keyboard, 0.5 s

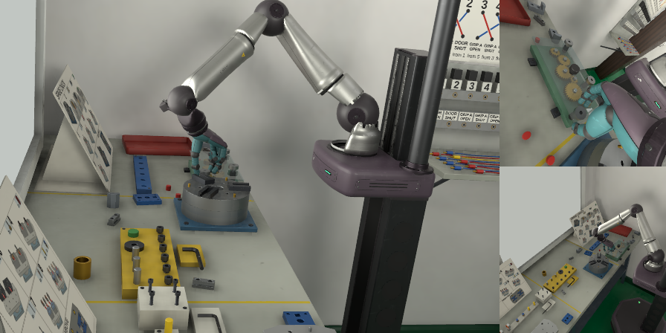R -60 561 1725, 1 100 0, 70 -1 71, 41, tips 15 19 125, 23 75 126, 7 75 125, -10 40 66, -21 39 59. Base. Camera 631, 3 30 95, 99 -11 0

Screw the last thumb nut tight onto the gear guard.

> r42 s5 q1 z9 thumb 0 -5 0 index 0 5 0 middle 0 5 0
